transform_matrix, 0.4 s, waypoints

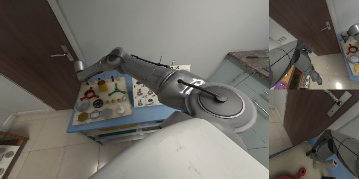R 852 -11 61, 0 0 -100, 100 7 0, 6, tips 16 34 134, 17 63 136, 7 49 68, -11 47 60. L 583 315 464, 0 0 -100, -100 0 0, 104, tips 9 10 133, 25 -112 135, 7 -113 135, -11 -113 131. Base. Head -35 50. Camera 120 -42 642, 52 -37 -77, -57 -82 0
right matrix: -0.070 0.998 -0.001 0.852 0.998 0.070 -0.001 -0.011 -0.001 -0.001 -1.000 0.061; gripper: 0.006; thumb: 0.016 0.034 0.134; index: 0.017 0.063 0.136; middle: 0.007 0.049 0.068; ring: -0.011 0.047 0.060
left matrix: 0.001 -1.000 -0.003 0.583 -1.000 -0.001 -0.002 0.315 0.002 0.003 -1.000 0.464; gripper: 0.104; thumb: 0.009 0.010 0.133; index: 0.025 -0.112 0.135; middle: 0.007 -0.113 0.135; ring: -0.011 -0.113 0.131
base: 0.000 0.000 0.000
head: -0.611 0.879

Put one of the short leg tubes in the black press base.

right matrix: -0.078 0.997 -0.001 0.846 0.997 0.078 0.000 -0.021 0.000 -0.001 -1.000 0.147; gripper: 0.000; thumb: 0.017 0.051 0.129; index: 0.020 0.046 0.129; ring: -0.011 0.046 0.060
left matrix: 0.001 -1.000 -0.002 0.583 -1.000 -0.001 -0.001 0.315 0.001 0.002 -1.000 0.464
head: -0.609 0.879
